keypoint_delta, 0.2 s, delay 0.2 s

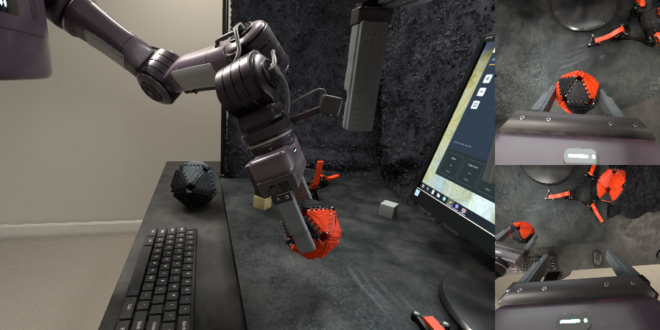R 94 24 164, 0 100 0, 15 0 -99, 110. L 91 196 368, 44 89 -12, -27 0 -96, 78. Camera 286, 1 29 96, 100 -4 0

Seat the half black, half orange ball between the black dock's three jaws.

R500500501500500500500499500 L510477588500500506499501487
